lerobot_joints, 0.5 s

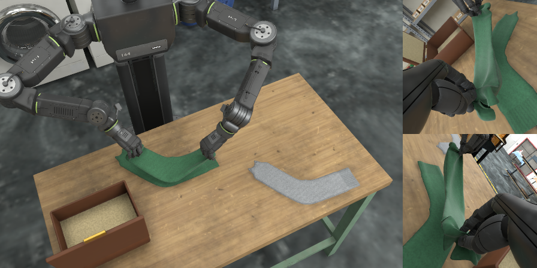R joints 82 59 -102 127 -131 43 -140, 449 -120 122, 5 5 -100, 73 68 7, 2, tips 13 30 105, 18 44 106, 3 45 106, -10 38 102, -24 40 92. L joints 90 43 -107 87 123 -45 -55, 539 124 121, 0 -2 -100, -15 99 -2, 0, tips 17 -48 99, 18 -53 107, 4 -32 99, -10 -38 102, -23 -40 92. Torso joints 734. Base. Camera 1287 -103 1309, -57 15 -81, 30 95 -3
{"right_j1.pos": 81.5, "right_j2.pos": 59.1, "right_j3.pos": -101.5, "right_j4.pos": 126.6, "right_j5.pos": -130.8, "right_j6.pos": 42.6, "right_j7.pos": -139.8, "right_grip.pos": 2, "right_thumb_x.pos": 12.6, "right_thumb_y.pos": 30.3, "right_thumb_z.pos": 104.8, "right_index_x.pos": 18.3, "right_index_y.pos": 44.4, "right_index_z.pos": 105.6, "right_middle_x.pos": 3.2, "right_middle_y.pos": 45.4, "right_middle_z.pos": 105.6, "right_ring_x.pos": -10.3, "right_ring_y.pos": 38.2, "right_ring_z.pos": 102.4, "right_little_x.pos": -23.6, "right_little_y.pos": 39.6, "right_little_z.pos": 92.2, "left_j1.pos": 89.6, "left_j2.pos": 42.9, "left_j3.pos": -107.1, "left_j4.pos": 86.9, "left_j5.pos": 123.1, "left_j6.pos": -45.3, "left_j7.pos": -55.2, "left_grip.pos": 0, "left_thumb_x.pos": 16.6, "left_thumb_y.pos": -47.5, "left_thumb_z.pos": 98.8, "left_index_x.pos": 18.4, "left_index_y.pos": -52.8, "left_index_z.pos": 107.3, "left_middle_x.pos": 4.1, "left_middle_y.pos": -32.5, "left_middle_z.pos": 98.8, "left_ring_x.pos": -10.3, "left_ring_y.pos": -38.5, "left_ring_z.pos": 102.2, "left_little_x.pos": -22.8, "left_little_y.pos": -39.7, "left_little_z.pos": 92.1, "t1.pos": 734.0, "forward.pos": 0.0, "left.pos": 0.0, "turn_left.pos": 0.0}

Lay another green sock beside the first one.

{"right_j1.pos": 80.5, "right_j2.pos": 64.7, "right_j3.pos": -103.1, "right_j4.pos": 126.0, "right_j5.pos": -129.7, "right_j6.pos": 38.6, "right_j7.pos": -144.9, "right_grip.pos": 0, "right_thumb_x.pos": 12.9, "right_thumb_y.pos": 33.1, "right_thumb_z.pos": 103.7, "right_index_x.pos": 17.5, "right_index_y.pos": 42.1, "right_index_z.pos": 104.8, "right_middle_x.pos": 3.5, "right_middle_y.pos": 44.5, "right_middle_z.pos": 104.3, "right_ring_x.pos": -10.3, "right_ring_y.pos": 38.1, "right_ring_z.pos": 102.4, "right_little_x.pos": -23.5, "right_little_y.pos": 39.5, "right_little_z.pos": 92.2, "left_j1.pos": 87.9, "left_j2.pos": 38.1, "left_j3.pos": -107.4, "left_j4.pos": 86.3, "left_j5.pos": 120.5, "left_j6.pos": -41.7, "left_j7.pos": -51.7, "left_grip.pos": 1, "left_thumb_x.pos": 18.6, "left_thumb_y.pos": -72.5, "left_thumb_z.pos": 78.5, "left_index_x.pos": 15.6, "left_index_y.pos": -20.4, "left_index_z.pos": 90.9, "left_middle_x.pos": 4.6, "left_middle_y.pos": -31.7, "left_middle_z.pos": 98.6, "left_ring_x.pos": -10.3, "left_ring_y.pos": -38.4, "left_ring_z.pos": 102.2, "left_little_x.pos": -22.7, "left_little_y.pos": -39.7, "left_little_z.pos": 92.1, "t1.pos": 734.1, "forward.pos": -0.1, "left.pos": 0.1, "turn_left.pos": 0.0}
